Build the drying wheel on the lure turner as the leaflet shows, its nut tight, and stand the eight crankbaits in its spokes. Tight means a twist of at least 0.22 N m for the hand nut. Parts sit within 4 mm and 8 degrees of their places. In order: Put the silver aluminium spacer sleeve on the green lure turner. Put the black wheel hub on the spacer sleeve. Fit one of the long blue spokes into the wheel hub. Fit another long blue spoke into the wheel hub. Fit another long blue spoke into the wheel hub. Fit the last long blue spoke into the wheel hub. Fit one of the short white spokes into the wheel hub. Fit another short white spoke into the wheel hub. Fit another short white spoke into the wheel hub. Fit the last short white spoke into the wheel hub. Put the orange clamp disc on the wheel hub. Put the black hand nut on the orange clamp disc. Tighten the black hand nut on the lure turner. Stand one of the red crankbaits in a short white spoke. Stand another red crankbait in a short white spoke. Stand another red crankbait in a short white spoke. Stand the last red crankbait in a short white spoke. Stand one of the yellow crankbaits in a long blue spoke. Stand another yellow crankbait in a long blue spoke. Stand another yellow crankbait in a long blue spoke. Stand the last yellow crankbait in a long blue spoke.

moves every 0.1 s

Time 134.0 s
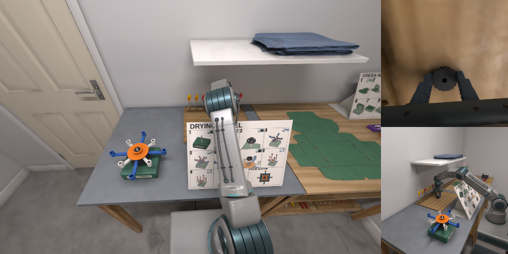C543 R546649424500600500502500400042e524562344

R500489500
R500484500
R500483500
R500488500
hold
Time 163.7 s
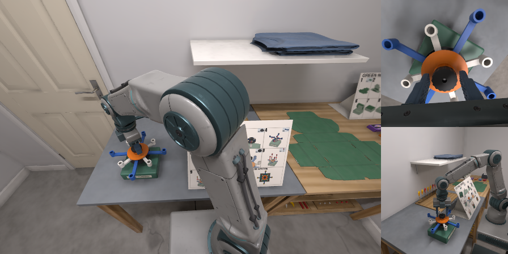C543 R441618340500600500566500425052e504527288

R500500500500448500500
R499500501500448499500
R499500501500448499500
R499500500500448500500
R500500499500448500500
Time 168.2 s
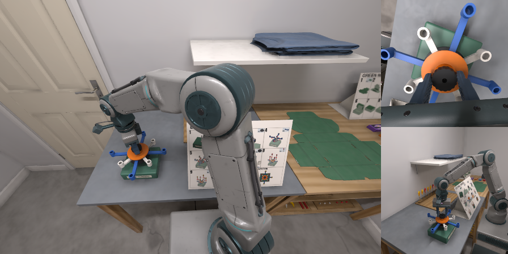C543 R440619340501600500464501593043e509528297

R499500502500552501500
R500500502500552501500
R500500501500552501500
R500500501500552501500
R500500501500553500500
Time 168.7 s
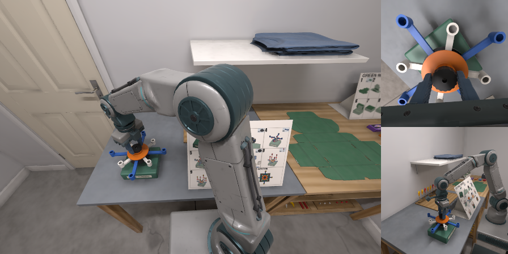C543 R441619340500600500557500582043e507528294

R501500501500553500500
R501500501500552500500
R501500500500552501500
R501500500500552501500
R501500500500552501500
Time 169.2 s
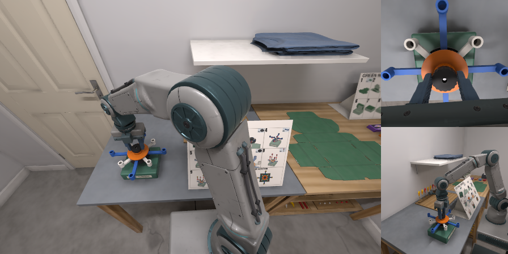C543 R441619341500600500600500499043e505528291

R501500500500552501500
R501500499500552501500
R501500499500552501500
R501500499500552501500
R500500499500553501500
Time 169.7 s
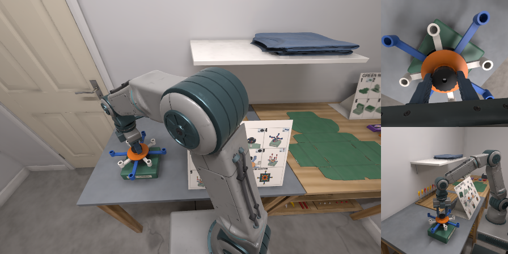C543 R441619340500600500555499417043e503527288

R500500499500553501500
R500499498500552501500
R499499498501552501500
R499499499501552500500e494500491
R499499499500548500500
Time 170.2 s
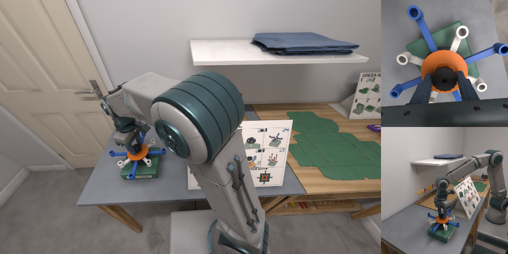C543 R441619340500600500471500404043e501528285

R499499499500530500500
R499499499501511500500
hold
hold
R499499499500499500514
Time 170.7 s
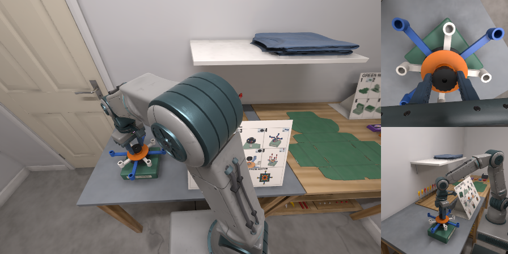C543 R441619340500600500446500416043e500528284

R499499499500499500509
hold
R500500500501500500500
R501500501500497500500
R501500501500480500500
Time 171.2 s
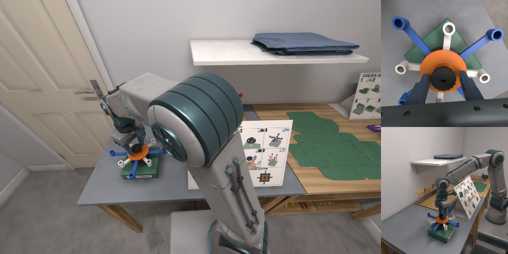C543 R441619340500600500451500413052e500528284

R501500502500461500500
R501500501500452500500
R501500501500451500500
R501500501500451500500
R500500501500451500500
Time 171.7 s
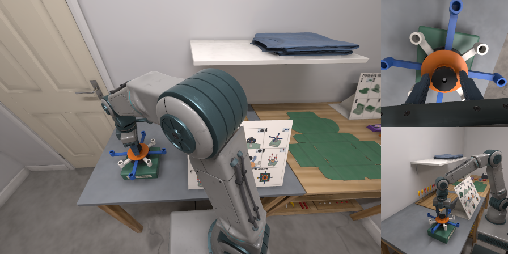C543 R441619340500600500536500407052e502527287

R500500500501451500500
R500500500501451500500
R500499500500451500500
R500499501500451499500
R500500501500451499500
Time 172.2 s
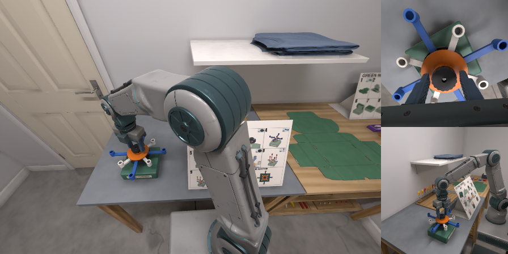C543 R441619340500600500593500464052e505527289

R499500500500451500500
R499500501500451500500
R500500500500451500500
R500500500500451500500
R500500500500451499500
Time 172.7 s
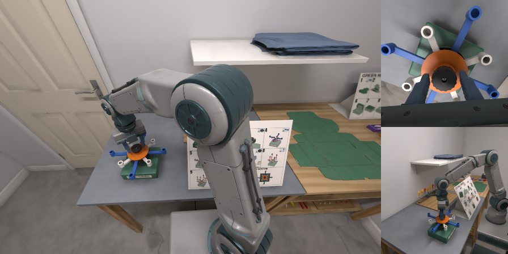C543 R441619341500600500580500560052e506528292

R499500500501451499500
R499500500500455500500
R500500500500472500500
R500500500500490500500
hold
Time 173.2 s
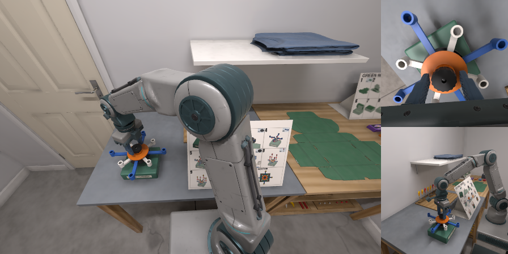C543 R440619341500600500539500592052e508528294

hold
R501500500500500500480
hold
hold
hold
R501500500500504500500
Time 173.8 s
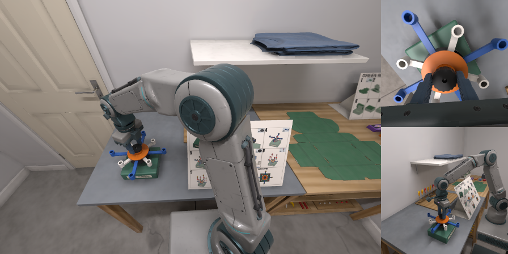C543 R440619340500600500539500592042e508528294

R501500500500521500500
R501501500500539500500
R501501500500548500500
R501501500500549500500
R501501499500550500500
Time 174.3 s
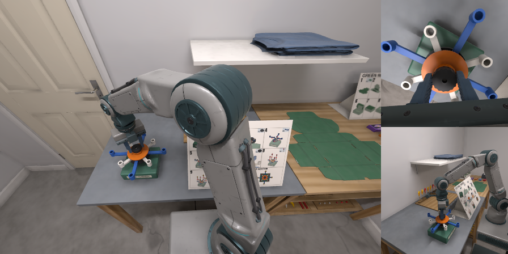C543 R441619341500600500582500557042e506528292

R501501499500547500500
R501501499500530501500
hold
hold
hold
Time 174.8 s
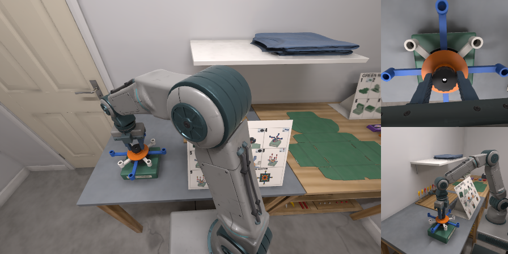C543 R441619341500600500600500508042e505528291

R501500499500502500514
R500500499500502500510
hold
R500500500
R500496500
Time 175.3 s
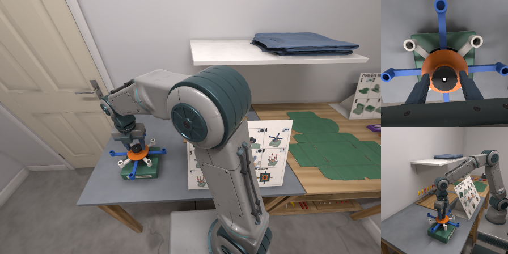C543 R441619340500600500600500507052e505528291

R500489500
R501484501
R503483503500501500500
R508487510502502500500
R516495520504503500500
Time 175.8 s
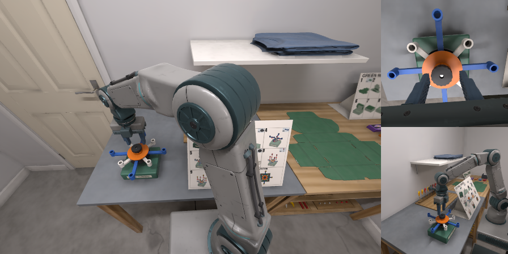C543 R443612344500600502600500505052e508526289

R524502529506503500500
R532508537508504500500
R537511542509504501500
R541513544509503501500
R544514544510503500472
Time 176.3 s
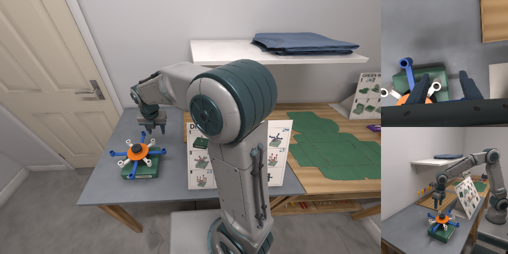C543 R462617364500599517600500498052e512526291

R544514543510503500500
R545513542510502501500
R546512542509502501500
R547511541509502500500
R547511540509501500500
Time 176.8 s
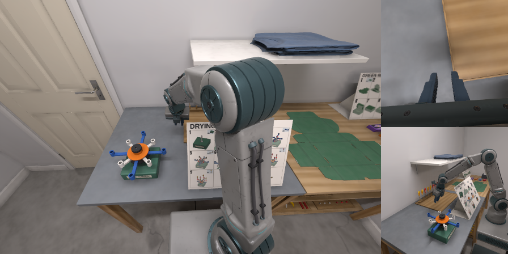C543 R484623385500595532600502494024e517526296

R547510539509500500500e505504513
R548509539509500500500
R548508539508500500500
R549507539508500500500
R549507539507499500500
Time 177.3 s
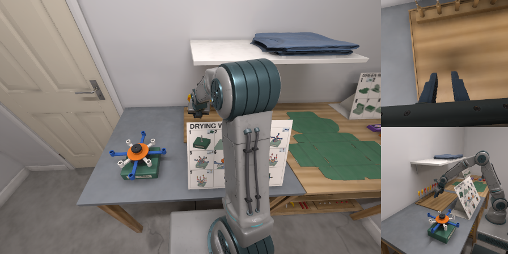C543 R513629408500588547600503495024e522529305

R549506538507499500500
R550505537507499500500
R550504537507498499500
R550504537506498499500
R550504537505498499500
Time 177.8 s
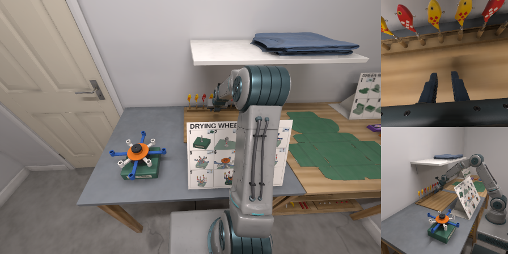C543 R537631426499583556600502498024e537536319

R548504535505498499500
R544504533504498499500
R537505530503498499500
R529506525502499499500
R519507519502499499500
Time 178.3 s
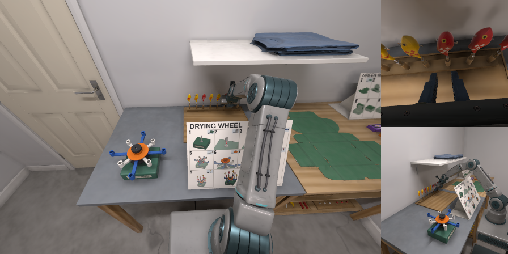C543 R560634444499579561600500502024e552547329

R510507514
R504505508
R501502503
hold
hold
hold
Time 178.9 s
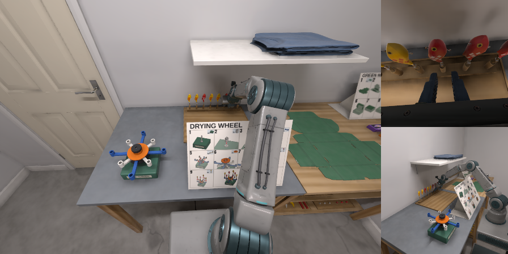C543 R562636447499579562600500502024e555551332

R500500500
R500501501
R498505505
R497509509
R498512512
R499514512
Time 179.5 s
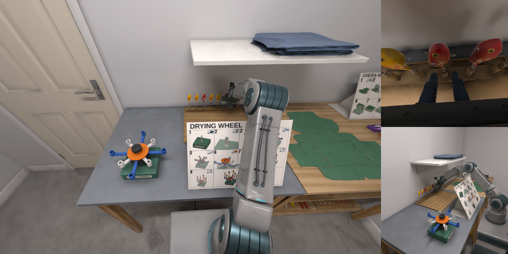C543 R561640451498579561600500502024e554554336

R500512510
R500508507
R500503503
hold
hold
R500500500500500500483
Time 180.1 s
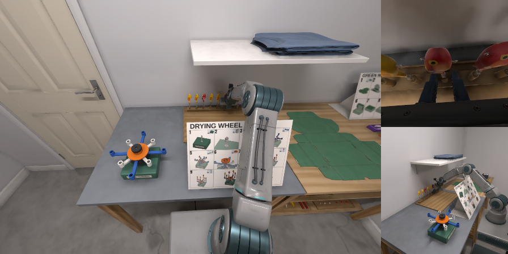C543 R561643453499579561600500502024e554558339

hold
hold
hold
R500499500
R500494500
R500489500
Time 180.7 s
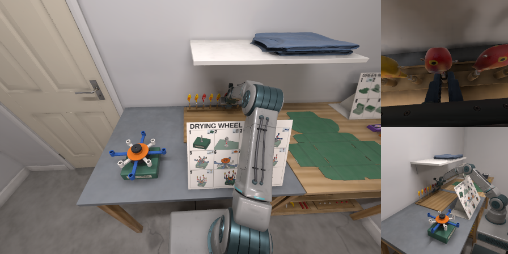C543 R561642453499579561600500502011e554558339

R500484500
R500483500
R500488500
hold
R500500500
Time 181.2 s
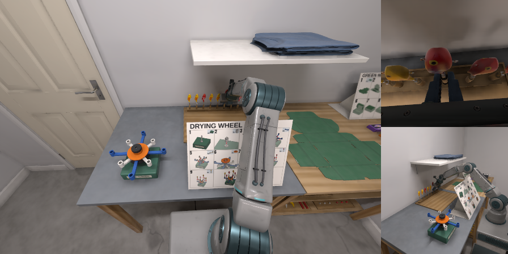C543 R561636453499579561600500502011e553555337

hold
R500499499
R500497495500502500500
R500494489499504500500
R495495478499507500500
R489500467498510500500
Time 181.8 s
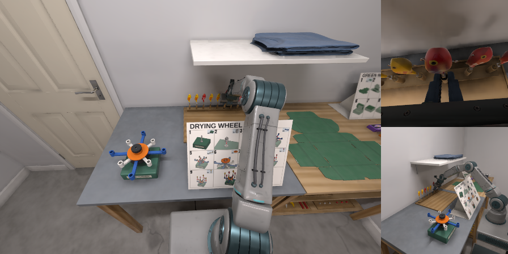C543 R560635448502579561600500496011e550551334

R479500458498513500500
R470498453497514500500
R463494452497513500500
R459492453497512500500
R457490455498511500500
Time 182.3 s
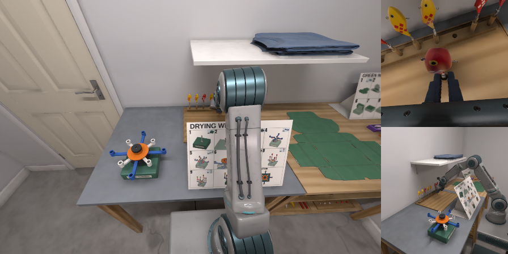C543 R544633424515582556596500473011e525537319

R455488456498510500500
R454486457498509500500
R453485459499508500500
R453485460499508500500
R452485460499508500500
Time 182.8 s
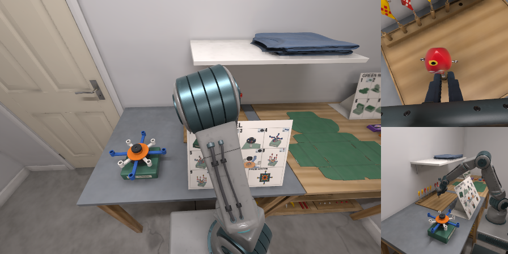C543 R519626402523583551591500458011e504530298

R452484460499507499500
R452484461499506499500
R452484461500506500500
R451483461500506500500
R451483461500506499500
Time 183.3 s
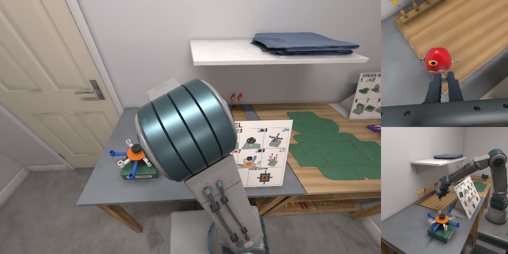C543 R494618381529583547585500447011e497528278

R451484462500505499500
R451485461500505499500
R451484460500505499500
R451485460501504499500
R451486460501504499500
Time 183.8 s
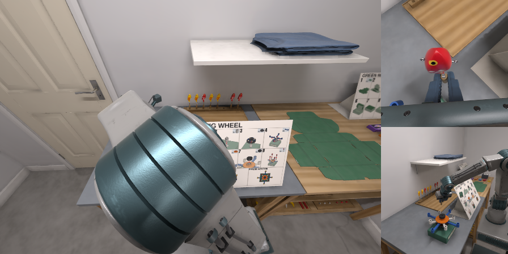C543 R468609360535582545580499440011e493529265

R451488460501504499500
R451489459501504499500
R452492459501504499500
R453495459501503500500
R456500461501503500500
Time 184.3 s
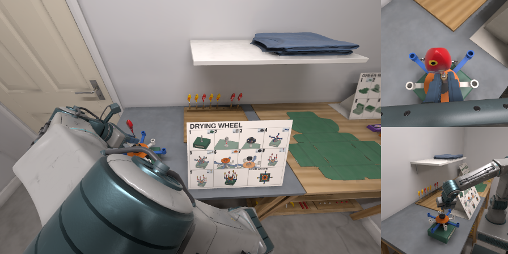C543 R442604338539581544575500434011e483535256

R461505464502503499500
R470512472
R479518480
R489517489500501500500
R495514495
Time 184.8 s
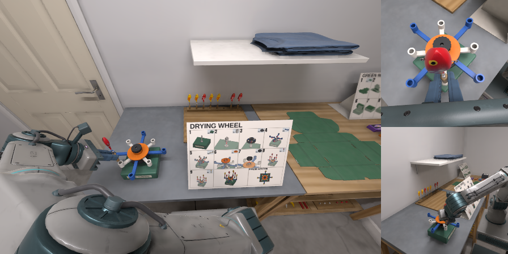C543 R428610325541579545573500432011e473543251

R499508499
hold
hold
hold
R501500503
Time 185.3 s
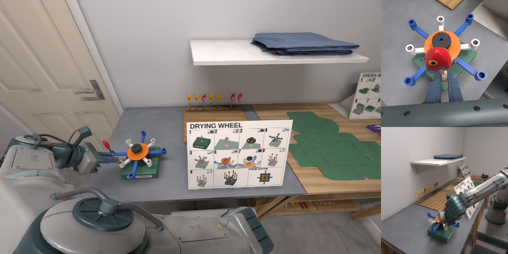C543 R427613325542579545573500432011e473543251

R502501505
R502502504
R501503502500500499500
R500504501
R500505500
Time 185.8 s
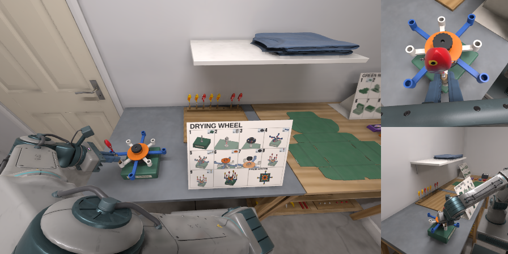C543 R428614326542579544573499432011e472544251

R501505500
R501505500
R500506500
R500507500
R500507500
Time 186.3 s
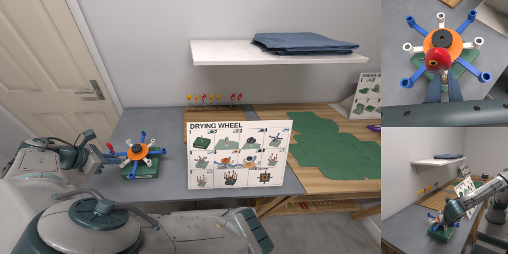C543 R428617326543579544573499432011e471545251

R500507500
R500507500
R500505500
hold
hold
R501501500499500500514
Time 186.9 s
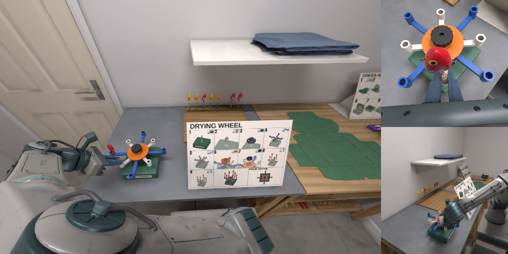C543 R428620326542579545573499432011e470546251

R501501500499500500510
hold
hold
R498497497
R494492493
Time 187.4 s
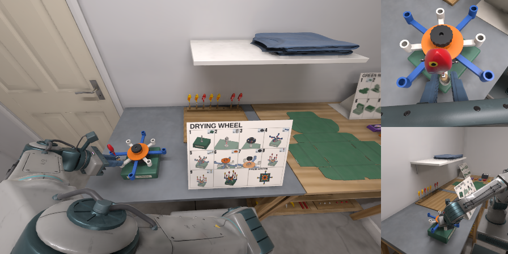C543 R428620326543579544573499432021e470546251

R489487489
R485481485
R482480488
R479482496
R478486511501500500500
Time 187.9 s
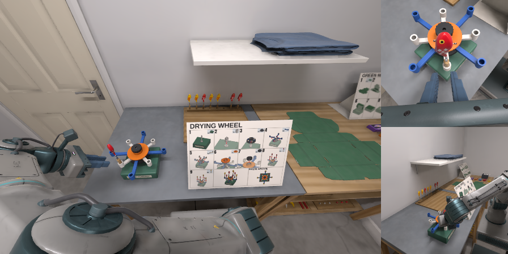C543 R420612320542579544573499432021e468547251

R478491525501499500500
R483496539502498500500
R491501552503498500500
R502506559503497500503
R512509561503497500500
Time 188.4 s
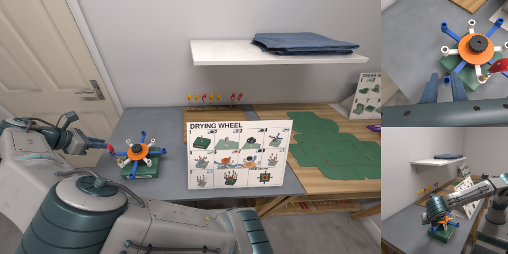C543 R412610343541577548575501434023e460555264

R522511559503496501500e500501519
R530512555503496501500
R536511551503496501500
R540511549503496501500
R544511546502496501500
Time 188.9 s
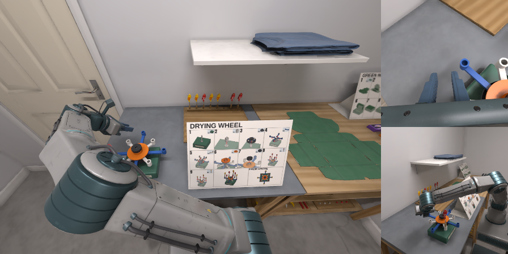C543 R428616372537575554579505439024e462553274

R547511543502497501500
R549511540502497501500
R549510538502496501500
R551509536501496500500
R553508534501496500500
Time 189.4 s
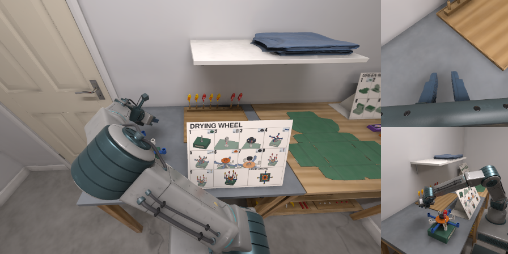C543 R452621391533574559583508444024e469548283

R554509533501497500500
R554508531500497500500
R555507530500497500500
R556506529500496500500
R556506528500496500500
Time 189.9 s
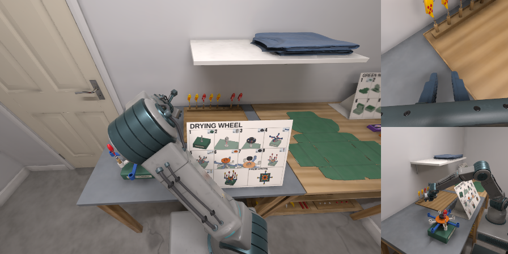C543 R484626410529574561586508450024e479543296

R557506528499497500500
R557506527499497500500
R558506526499497499500
R558505525499496499500
R558504525499496499500
